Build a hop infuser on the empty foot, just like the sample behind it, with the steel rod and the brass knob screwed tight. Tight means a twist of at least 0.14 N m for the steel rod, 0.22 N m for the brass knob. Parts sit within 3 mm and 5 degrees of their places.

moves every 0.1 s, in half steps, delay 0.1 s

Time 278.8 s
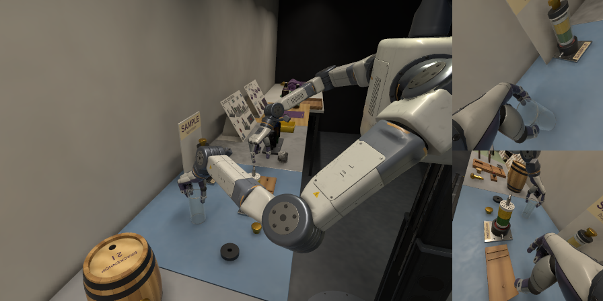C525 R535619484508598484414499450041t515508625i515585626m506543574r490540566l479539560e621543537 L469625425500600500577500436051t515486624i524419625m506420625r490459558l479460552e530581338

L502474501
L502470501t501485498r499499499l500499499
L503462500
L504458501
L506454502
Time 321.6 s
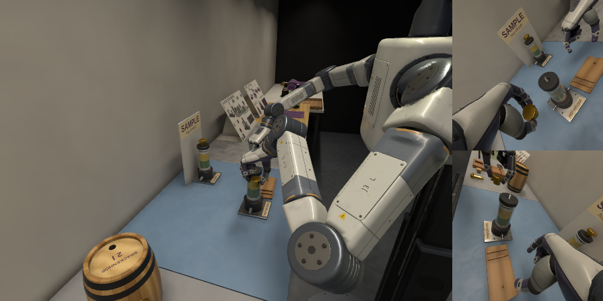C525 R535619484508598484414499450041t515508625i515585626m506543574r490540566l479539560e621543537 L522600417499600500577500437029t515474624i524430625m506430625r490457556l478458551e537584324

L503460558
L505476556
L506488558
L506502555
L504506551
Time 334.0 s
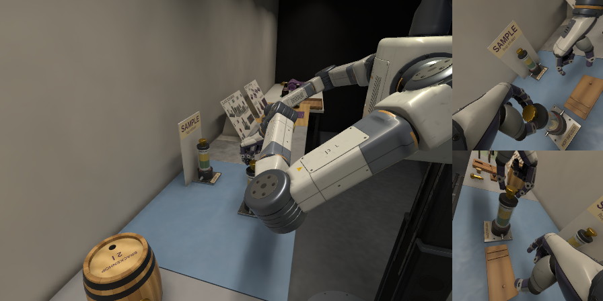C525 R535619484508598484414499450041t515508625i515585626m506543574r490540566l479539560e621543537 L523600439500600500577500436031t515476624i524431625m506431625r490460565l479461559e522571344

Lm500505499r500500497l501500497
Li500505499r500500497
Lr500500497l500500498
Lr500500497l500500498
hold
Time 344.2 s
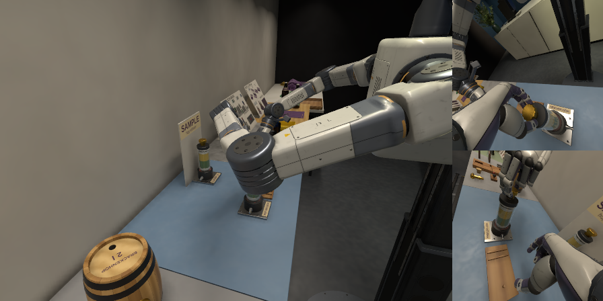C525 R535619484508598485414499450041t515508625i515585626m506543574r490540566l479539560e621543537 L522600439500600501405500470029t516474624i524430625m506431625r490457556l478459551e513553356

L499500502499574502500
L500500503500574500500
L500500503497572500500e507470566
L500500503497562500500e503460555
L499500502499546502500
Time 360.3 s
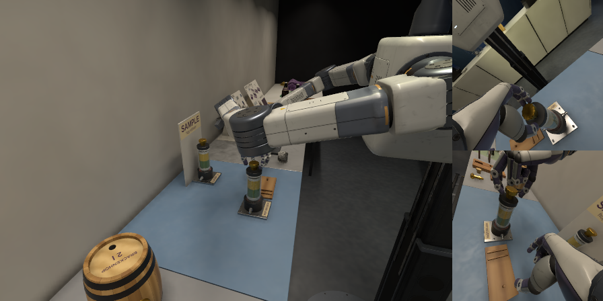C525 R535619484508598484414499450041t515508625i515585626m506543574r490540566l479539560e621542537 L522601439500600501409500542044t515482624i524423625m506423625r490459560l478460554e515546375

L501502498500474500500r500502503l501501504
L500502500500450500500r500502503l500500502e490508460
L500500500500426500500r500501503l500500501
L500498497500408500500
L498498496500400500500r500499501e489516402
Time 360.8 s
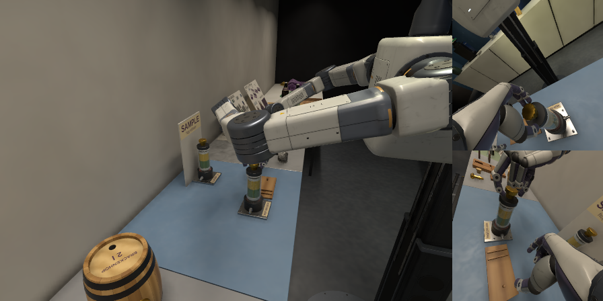C525 R535619484508598484414499450041t515508625i515585626m506543574r490540566l479539560e621543537 L522601439500600500400500502046t515484624i524423625m506423625r490461564l479461559e513549362

L500498497502400501500r500499501
L500498500503398500500r500499501
L500500500503398500500r500500501e503502408
L501500498501400498500
L501500498500402500500
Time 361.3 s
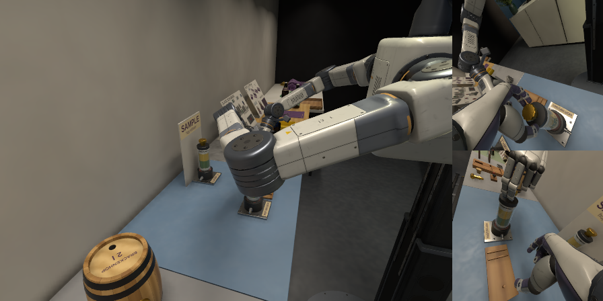C525 R535619484508598484414499450041t515508625i515585626m506543574r490540566l479539560e621542537 L522601439499600500436499423046t515484624i524423625m506423625r490460566l479461559e512550340

L503500500502404501500e517528449
L504500501502406501500e536576467
L503502500503402500500e541590485
L500500500502398501500
L499498502500398503500
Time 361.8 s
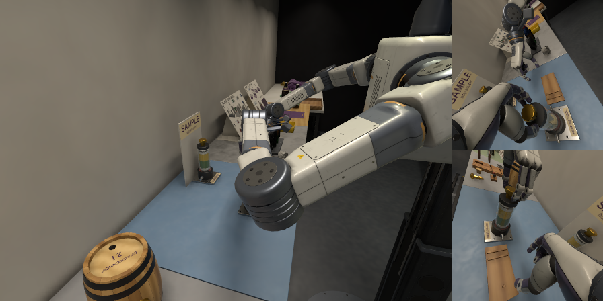C525 R535619484508598484414499450041t515508625i515585626m506543574r490540566l479539560e621543537 L523601438500600500516500401046t515484624i524423625m506423625r490460566l479461559e519564333

L500498503499400502500
L500500503500420500500
L500500503499442502500
L502500501499468502500
hold
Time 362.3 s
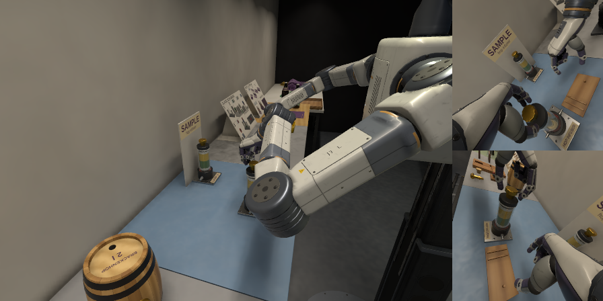C525 R535619484508598484414499450041t515508625i515585626m506543574r490540566l479539560e621543537 L523601439500600500576500435046t515484624i524423625m506423625r490460566l479461559e523572343

hold
Lt500493500i500507500m500507500
Lt500488500i500512500m500512500
Lt500492500i500508500m500507500
Li499502500m500501500
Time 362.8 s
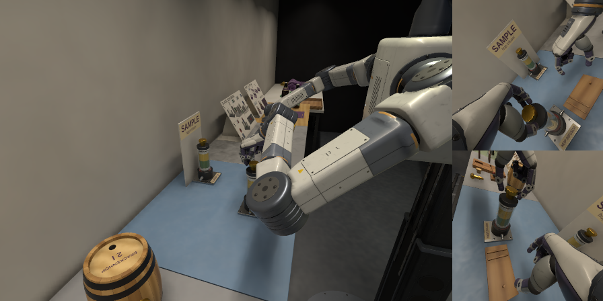C525 R535619484508598484414499450041t515508625i515585626m506543574r490540566l479539560e621543537 L523601439499600500577500436031t515477624i524431626m506430626r490460566l479461559e523572344

Lt500492498i499501499m500503498r500500498l500500498
Lt501487497i499504498m500505497r500500497
Ll501500497
Lt501487497i499507499m500507498r500500497
Lr500500497l501499498
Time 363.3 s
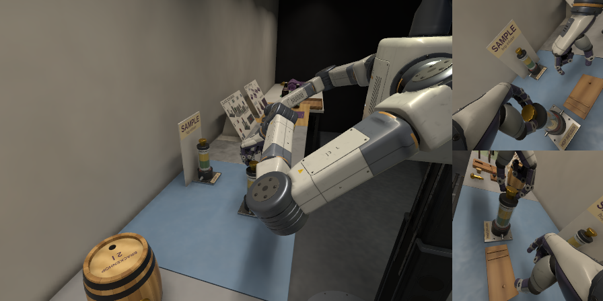C525 R535619484508598484414499450041t515508625i515585626m506543574r490540566l479539560e621543537 L523601439500600500577500436030t516475624i523431625m506430625r490460563l479461556e523572344

Lr500500497l500500498
Lr500500497l500500498
hold
L498500499500508500500t500487497r500499497l500499498
L498500499500524500500
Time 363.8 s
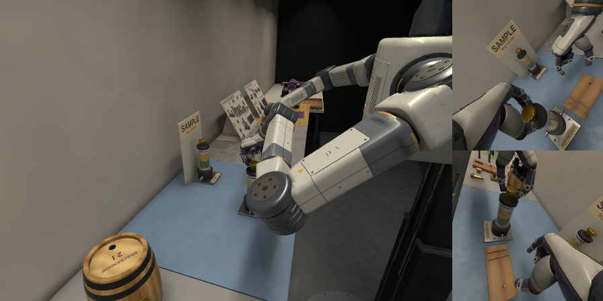C525 R535619484508598484414499450041t515508625i515585626m506543574r490540566l479539560e621543537 L523601439500600500576500435029t516476624i523432625m506431625r491460559l479460553e523572343

L498502499500542500500
L498502499500560500500r499499499l500499498
L498500499500570500500
L498500499500572500500
L497500500500574500500r500498499
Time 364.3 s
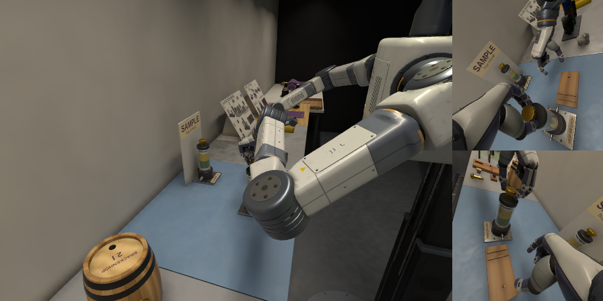C525 R535619484508598484414499450041t515508625i515585626m506543574r490540566l479539560e621543537 L523601439499600499534500406029t516476624i523432625m506431625r490459557l478459551e520565335

L496500499501574498500
L497502497501574498500
L498502499501574498500
L497502500500574500500
L497502500500574500500
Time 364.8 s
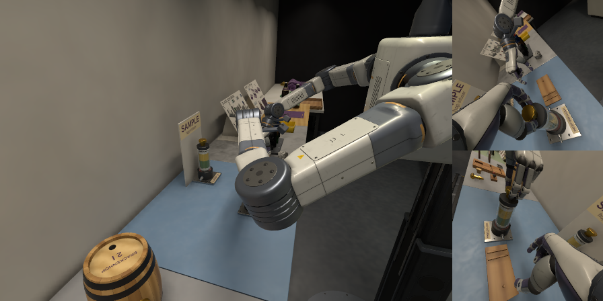C525 R535619484508598484414499450041t515508625i515585626m506543574r490540566l479539560e621543537 L523601438499600500470500405029t516475624i523432625m506431625r490457556l478459551e516558335

L497500500500576500500
L497500500501576498500
L496500502500574497500t498487497i500506498
L496500502498574499500e492484564
L497500503500574500500
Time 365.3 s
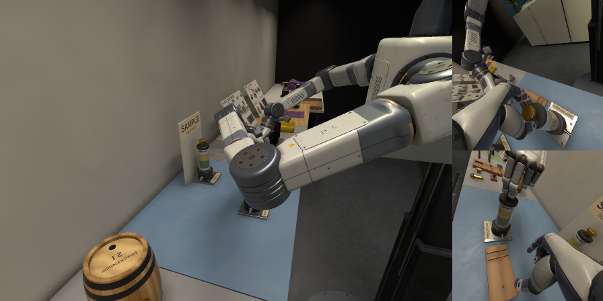C525 R535619484508598485414499450041t515508625i515585626m506543574r490540566l479539560e621543537 L522601438500600501418500443029t516475624i524431625m506431625r490457556l478459551e514556348

L499502502500574500500
L499502502500576500500
L497502503499576502500
L499502504499576502500
L500502503497574500500e504472569
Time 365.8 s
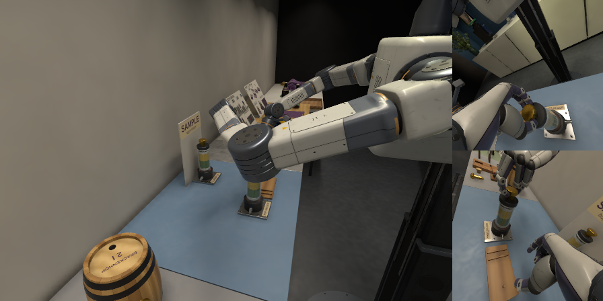C525 R535619484508598485414499450041t515508625i515585626m506543574r490540566l479539560e621542537 L522601439500600502400500505029t516474624i524431625m506430625r490457556l478459551e514553365

L500502503498566499500e502460559
L499502502498552499500e499458544
L499502502500532500500
L499502502499514502500
hold
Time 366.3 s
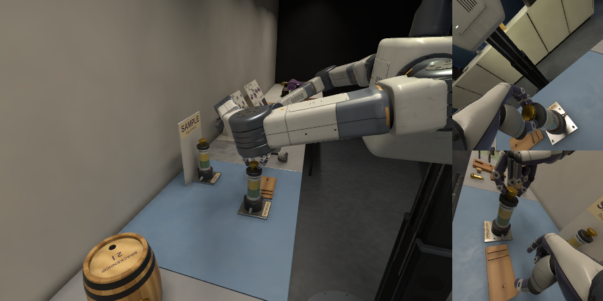C525 R535619484508598484414499450041t515508625i515585626m506543574r490540566l479539560e621543537 L522601439501600501409500541029t516474624i524431625m506430625r490457556l478459551e514546374

hold
Lt498489497i499506499
Lt499495499i499503499m500504499
Lt501500500i500499500m500499500
Lt500502500i500498500m500498500
Lt500504500i500496500m500496500
Lt499508500i500494500m500494500r500501502l500501501
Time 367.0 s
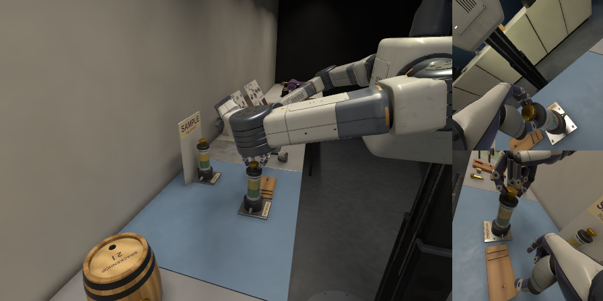C525 R535619484508598484414499450041t515508625i515585626m506543574r490540566l479539560e621543537 L522601439500600501409500542033t516476624i525429625m506428625r490457556l478459551e514545374

Li499493500r500501504l500501503
Li499496500r500503505l501502506
Li500499500r500501506l500500504
L501500498500488500500i500501500l500500502
L500500500500468500500r500499503l500500502
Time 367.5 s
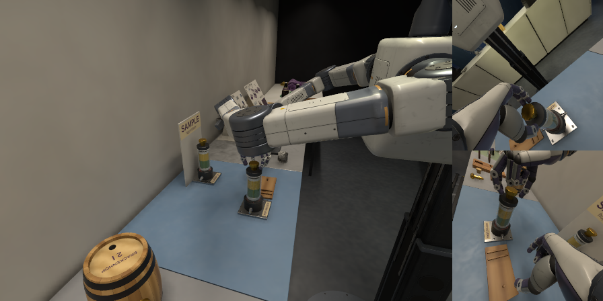C525 R535619484508598484414499450041t515508625i515585626m506543574r490540566l479539560e621543537 L522601439500600501409500541046t515483624i524422625m506422625r490460562l478460556e514546374

L500500500500442500500r500500502e489506451
L501500498500420500500r500500502
L500500497500404500500l500500502
L500500497501398498500r500501501e491516400
L500500497503398500500
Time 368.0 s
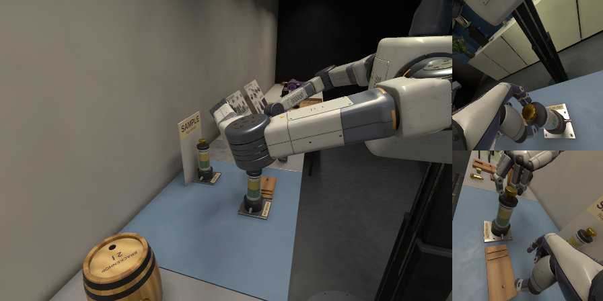C525 R535619484508598484414499450041t515508625i515585626m506543574r490540566l479539560e621543537 L522601439500600500402499479046t515484624i524423625m506422625r490459565l478460559e512549356

L500500497502398501500l501501501
L501500498500400500500
L501500498501402498500
L503500500503404500500
L506498500503406500500e519532453
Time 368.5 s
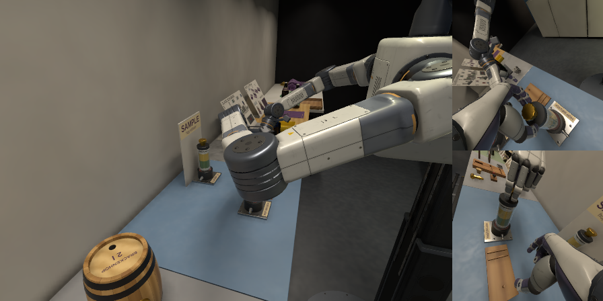C525 R535619484508598484414499450041t515508625i515585626m506543574r490540566l479539560e621543537 L522601438500600499454499411046t515484624i524423625m506422625r490460566l479461560e513549336

L506498500502406501500e536576470
L501500498500402500500e539584491
L499500502500398500500
L500500503500400503500
L500500503500406503500
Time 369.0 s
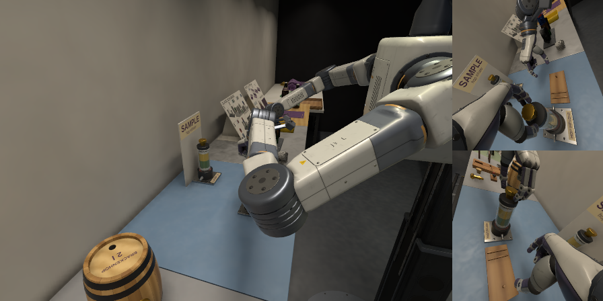C525 R535619484508598484414499450041t515508625i515585626m506543574r490540566l479539560e621543537 L523601438500600500538500407046t515484624i524423625m506422625r490460566l479461560e520566335

L502500501499424502500
L500502500499448502500
L500502500499472502500
hold
hold
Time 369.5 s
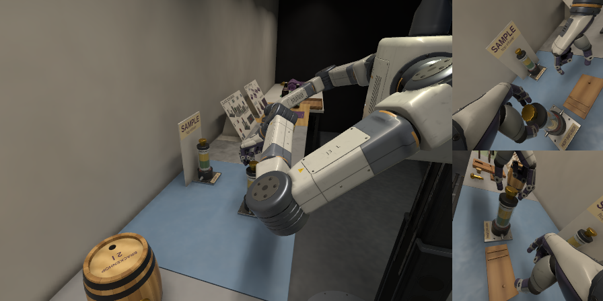C525 R535619484508598484414499450041t515508625i515585626m506543574r490540566l479539560e621543537 L523601439499600500577501436046t515484624i524423625m506422625r490460566l479461560e523572343

Lt500491500i500509500m500509500
Lt500489500i500511500m500512500
Lt500499500i500502500m500502500
Lt501496499i500501499m500501499r500499499l500500499
Lt501491498i499503499m500502498r500500497l500500497
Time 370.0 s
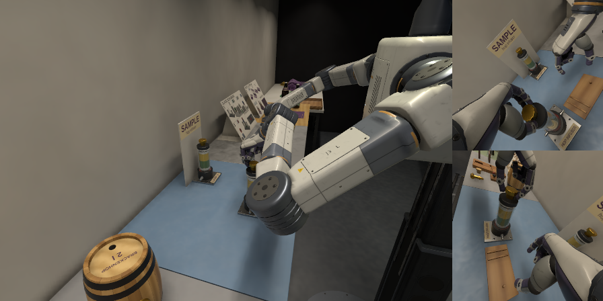C525 R535619484508598484414499450041t515508625i515585626m506543574r490540566l479539560e621543537 L523601439499600500577500436034t515478624i524429625m506429625r490460566l479461560e523572343

Lt501487498i499506499m500506498l501500497
Lr500500497
Lr500500497l501499497
Li499506499m500505499r500500497
Lr500500497l500500498
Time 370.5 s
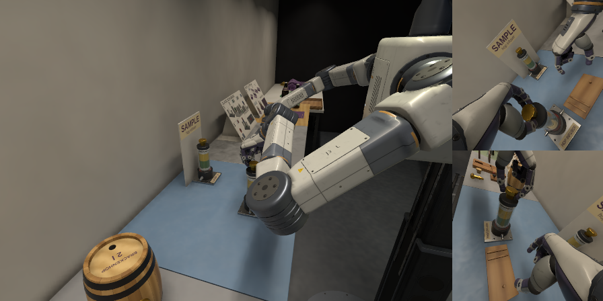C525 R535619484508598484414499450041t515508625i515585626m506543574r490540566l479539560e621543537 L523601439499600500577500436030t515475624i524430625m506430624r490460561l480461555e523572343

Lr500500497l500500498
L500500500500502500500
L500500500500512500500
L500498500500526500500i500505499r499499498l500499498
L500498500500546500500
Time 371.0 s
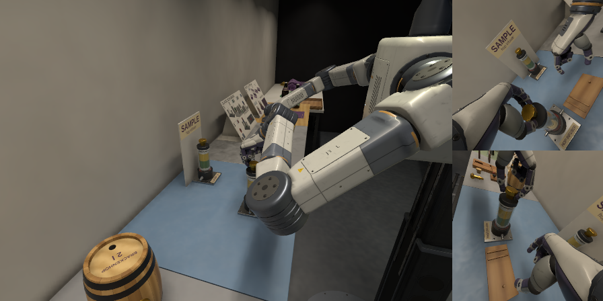C525 R535619484508598484414499450041t515508625i515585626m506543574r490540566l479539560e621543537 L523601439499600499573500432030t516475624i523430625m506431625r491460558l479460553e522571341

L498500499500564500500
L498500499501572498500t500488497i499506499r500498499l500499499e481458458
L498498499501572498500t500487497
L498500499501572498500t500486497i499507499m500506499
L497500500500572500500t500487497r500499499
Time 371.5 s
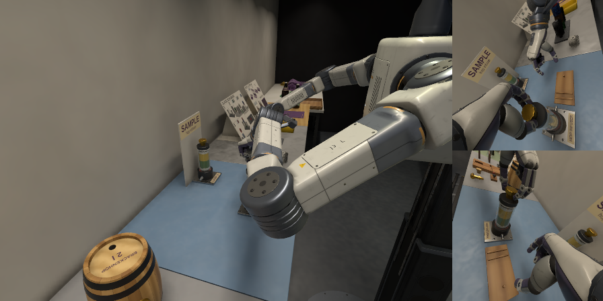C525 R535619484508598484414499450041t515508625i515585626m506543574r490540566l479539560e621543537 L523601438499600500525500403029t516475624i524430625m506430625r490458556l478459551e518561333

L497500500500574500500i499508498m500507498
L499500502501574498500
L499502502501574498500
L497502500500572500500
L500500500498574499500
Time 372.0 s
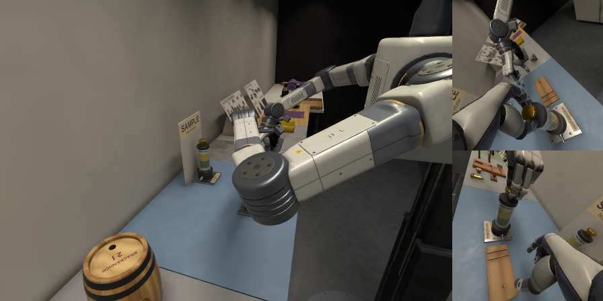C525 R535619484508598484414499450041t515508625i515585626m506543574r490540566l479539560e621543537 L522601438499600501461500408029t516475624i524431625m506431625r490457556l478459551e515556337

L500500500498574499500
L499500502498574499500
L499502502500574500500
L500502500500574500500
L500500500500574500500t498487497
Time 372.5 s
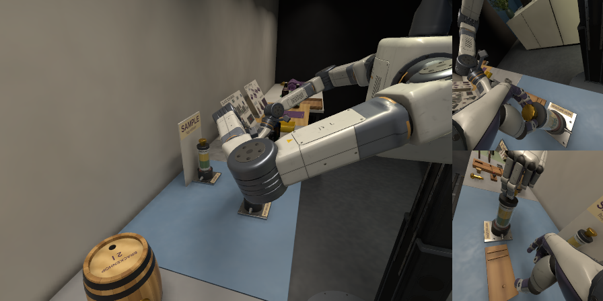C525 R535619484508598484414499450041t515508625i515585626m506543574r490540566l479539560e621543537 L522601438500600501413500451029t516475624i524431625m506431625r490457556l478459551e514555352

L499500502497574500500e500480571
L499500502497574500500
L500500500500574500500
L500500500500572500500e506472563
L500500500499562502500e501462554
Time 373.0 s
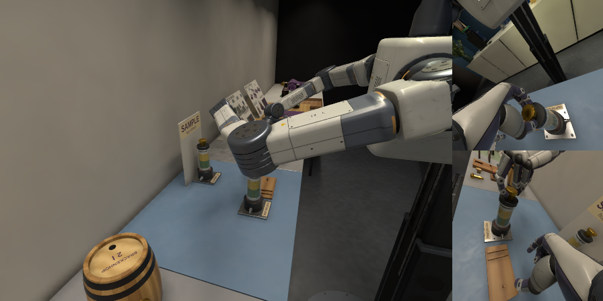C525 R535619484508598484414499450041t515508625i515585626m506543574r490540566l479539560e621543537 L522601439501600501401501514029t515475624i524431625m506431625r490457556l478459551e514550369

L499500502499548502500
L500500500500528500500
L500500500
hold
hold
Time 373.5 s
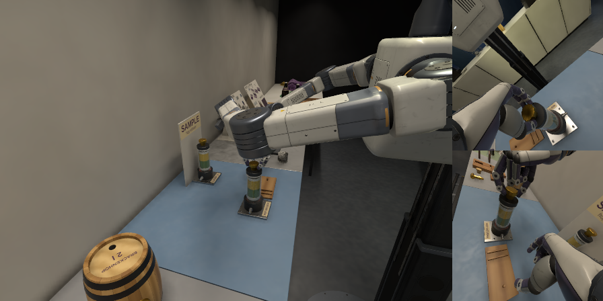C525 R535619484508598484414499450041t515508625i515585626m506543574r490540566l479539560e621543537 L522601439501600501409500542029t514475624i524431625m506431625r490457556l478459551e515547374

hold
Lt500492498i500504499m500504499
Lt500499500i500501500m500501500
Lt500502500i500498500m500498500
Lt500504500i500496500m500496500
Lt500507500i500493500m500493500r500501502l500501501
Lt500507500i500493500m500494500r500503503l501503503
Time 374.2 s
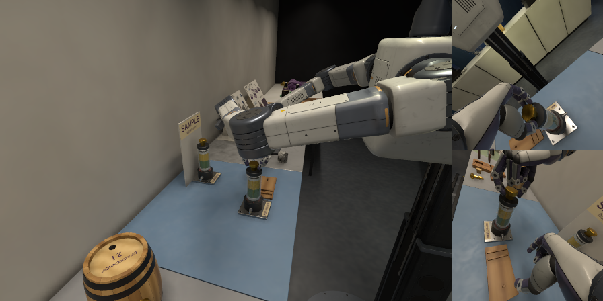C525 R535619484508598484414499450041t515508625i515585626m506543574r490540566l479539560e621543537 L522601439501600501409500542038t514479624i524427625m506426625r490458556l478459551e515547374

Li500496500r500502506l500502505
Lt501502500r500501504
L500500500500492500500r500500503l500500503
L500500500500474500500r500499504l500499503e494500482
L500500500500450500500r500500504
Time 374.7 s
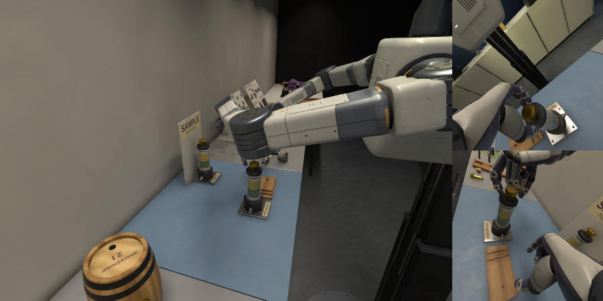C525 R535619484508598484414499450041t515508625i515585626m506543574r490540566l479539560e621543537 L522601439500600501406500535046t515484624i524422625m506423625r490460562l478461557e514547373

L500500497500426500500l501500502
L500500497500408500500r500500502l501501502e488518416
L500500497500400500500
L500500497500398500500l500500501
L501498498503400500500e499508405
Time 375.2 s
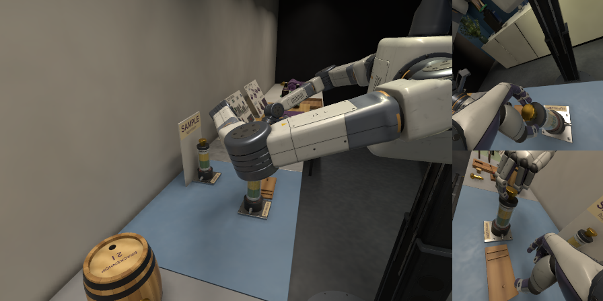C525 R535619484508598484414499450041t515508625i515585626m506543574r490540566l479539560e621543537 L522601438499600500409499459046t515484624i524422625m506423625r490460566l479461560e512551353

L500500500503398500500
L502500501503402500500
L503502500500404500500
L503500500500404500500e516526450
L501500498502402501500e528556464
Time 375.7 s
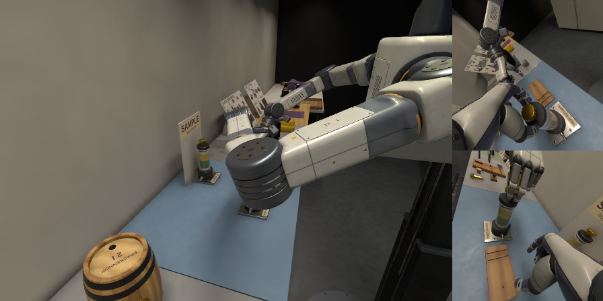C525 R535619484508598484414499450041t515508625i515585626m506543574r490540566l479539560e621543537 L523602438499600499473499404046t515484624i524422625m506423625r490459566l479461560e514552335

L501500498502404501500
L500498500502404501500
L500500503502402501500
L500500503500402500500
L500500503499416502500
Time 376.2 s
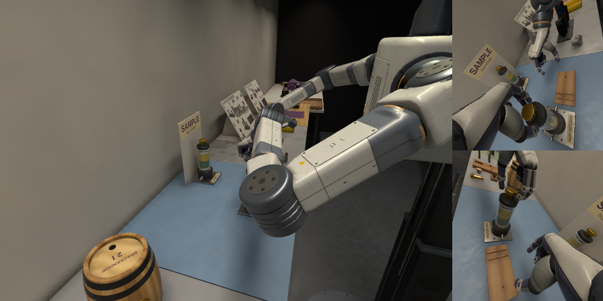C525 R535619484508598484414499450041t515508625i515585626m506543574r490540566l479539560e621542537 L523601438500600500555500417046t515484624i524422625m506423625r490459566l479461560e520566337

L499500502499438502500
L500500500499466502500
hold
hold
Lt500494500i500506500m500506500
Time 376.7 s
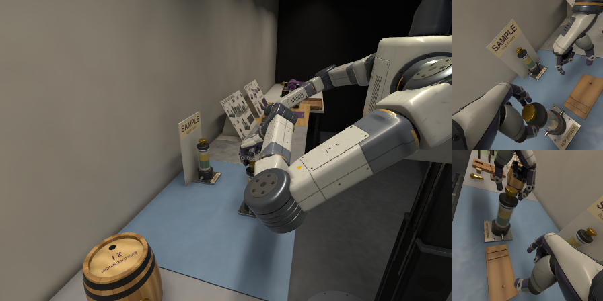C525 R535619484508598484414499450041t515508625i515585626m506543574r490540566l479539560e621542537 L523601438500600500577500436046t515484624i524422625m506423625r490459566l479461560e522570343

Lt500488500i500512500m500512500
Lt500495500i500505500m500505500
Lt500495499i499502499m500502499r500500499l500500499
Lt501491498i499503499m500502498r500500497l500500497
Lt501487497i499506499m500505498l501500497
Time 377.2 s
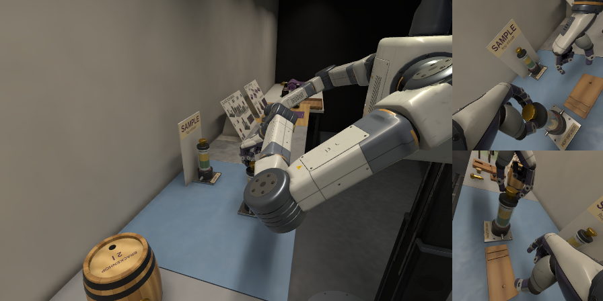C525 R535619484508598484414499450041t515508625i515585626m506543574r490540566l479539560e621543537 L523601438500600500577500436031t515476624i524430625m506430625r490459565l479461559e522570343

Lr500500497
Lt501488498i499507499m500506499r500500497l501499498
Lm500507499l500500498
Lr500500497l500500498
Lt501487497r500500497l500500498
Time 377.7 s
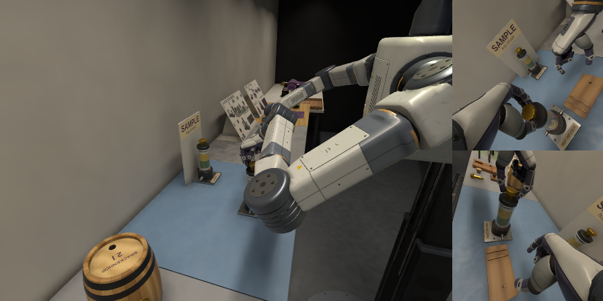C525 R535619484508598484414499450041t515508625i515585626m506543574r490540566l479539560e621542537 L523601438499600500577500436029t515475624i524431625m506431625r490460561l479461555e522570343

hold
L500500500500508500500r500499497l500499498
L500500500500522500500
L500500500500540500500
L500500500500558500500t500487497r499499499l500499499
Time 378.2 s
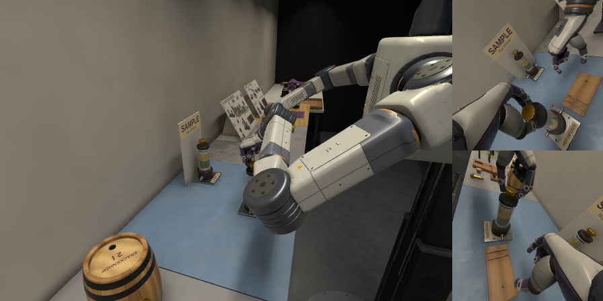C525 R535619484508598484414499450041t515508625i515585626m506543574r490540566l479539560e621542537 L523601438499600499567500425029t516475624i523431625m506431625r491459557l479460552e521568340

L500500500500570500500
L500500500500574500500
L500500500501572498500r500499499l500499499
L501500498501574498500
L501500498501574498500
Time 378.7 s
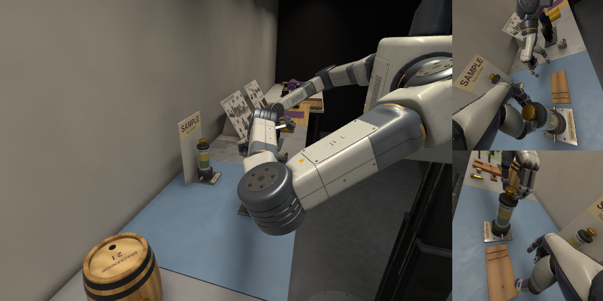C525 R535619484508598484414499450041t515508625i515585626m506543574r490540566l479539560e621543537 L523601438499600500509500400029t515475624i523431625m506431625r490457556l478458551e517559332

L500500500500574500500
L500500500500574500500
L501500498500574500500
L501500498501574498500
L500500500500574500500
